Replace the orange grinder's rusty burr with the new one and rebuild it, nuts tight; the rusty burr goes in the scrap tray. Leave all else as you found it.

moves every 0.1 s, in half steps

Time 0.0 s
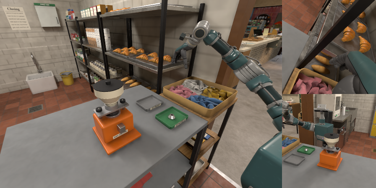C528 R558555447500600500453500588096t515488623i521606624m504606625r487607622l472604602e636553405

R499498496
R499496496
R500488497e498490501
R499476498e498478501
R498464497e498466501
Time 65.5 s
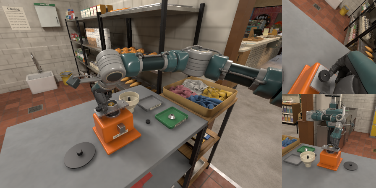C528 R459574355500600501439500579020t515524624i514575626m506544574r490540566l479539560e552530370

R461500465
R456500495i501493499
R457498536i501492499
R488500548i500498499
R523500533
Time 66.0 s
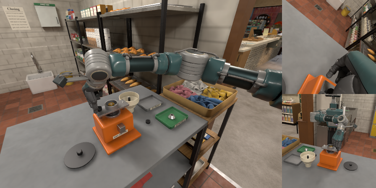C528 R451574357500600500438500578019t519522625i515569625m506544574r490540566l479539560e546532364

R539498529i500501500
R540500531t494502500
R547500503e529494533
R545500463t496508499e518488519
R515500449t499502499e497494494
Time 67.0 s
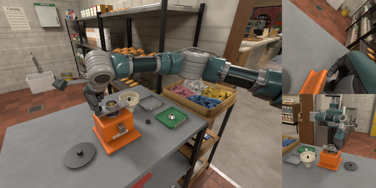C528 R452574353501600500438500579019t514523624i515570625m506544574r490540566l479539560e547531364

R488500548i500499500
R522502532
R538498528
R540500531
R544500500t495508499e527492532
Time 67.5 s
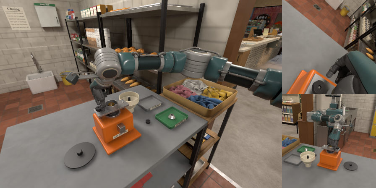C528 R457574362500600500438500579021t515521625i515570625m506544574r490540566l479539560e551532370

R543500459t499507499
R515498447t500502500
R481498460t501500500
R465500467
R468502467t501499500
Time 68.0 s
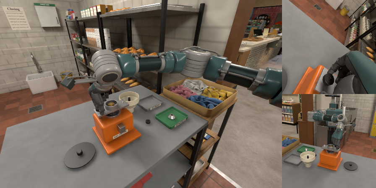C528 R456574352500600500438500579021t515524624i515576626m506544574r490540566l479539560e550531368

R486500497i501492499
R503500533i500493499
R508500537i500498500
R504502516
Ri500501500
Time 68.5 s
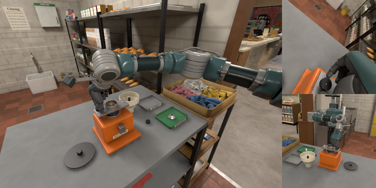C528 R456574357500600500438500579018t515523624i515569625m506544574r490540566l479539560e550532368

Rt500502500i500498500
Rt500504500i500496500
Rt500504500
R501498499t500504500i500496500
Rt500501500i500496500
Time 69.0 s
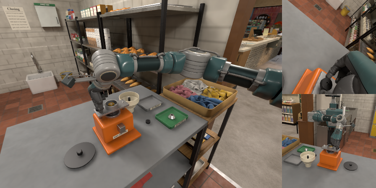C528 R456574357500600500438500579013t515527624i516565625m506544574r490540566l479539560e550532368

Rt500503499i500498499r500500499
Rt501512497i501490497m500500498r500500497l500500498
Rt502521494i503482494m500500497l501500497
Rt502523492i503480492m500500497r500500497
Rt502524492i503479492m500500497r500500497l501501497
Rm500500497r500500497
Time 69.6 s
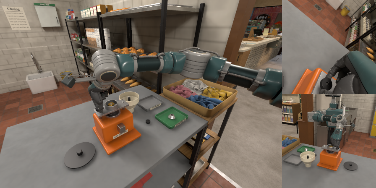C528 R456574357500600500438500579010t515529624i516563624m506544570r490540562l479540556e550532368

Rm500500497r500500497l500500498
Rm500500497r500500497l500500498
hold
Rm500500497r500501497l500501498
hold
R500496497m500500497l500501498
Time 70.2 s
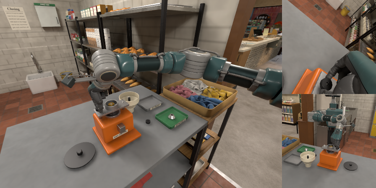C528 R456574357500600500438500579010t515529624i515563624m506544565r490541557l479540552e550532368

Rr499501499
hold
Rm500501499r499501499l500501499
hold
hold
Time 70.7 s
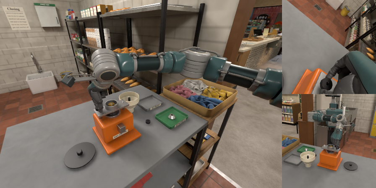C528 R456574357500600500438500579010t515529624i515563624m506545563r490542556l478542551e549531368

R503496497
R503494497500494500500
R502492496500486500500
R500494497500464500500e518500522
R501496499500434500500
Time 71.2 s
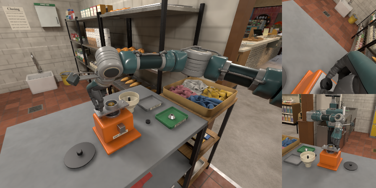C528 R456572356500600500424500565010t515529624i515563625m506545563r490542556l478542551e552531371

R503492500500434500500
R503484500500464500500
R500474497
R500468494500498500500
R507476490500502500500
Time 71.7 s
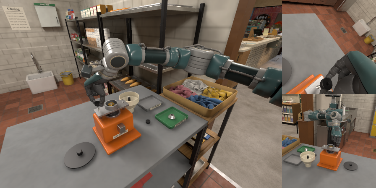C528 R456567356500600500411500545010t515529624i515563625m506545563r490542556l478542551e556531375

R520492483500506500500
R537512470500510500500e515494513
R555534456500516500500
R566550448500518500500
R568560446500520500500
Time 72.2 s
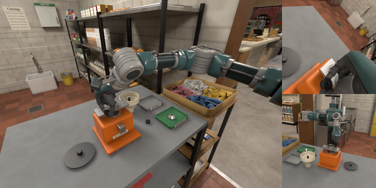C528 R469574347500600500417500556010t515529624i515563625m506545563r490542556l478542551e559531379

R565566446500520500500
R562570449500520500500
R559574452500522497500e494528497
R556576455500522497500
R551582457500520500500
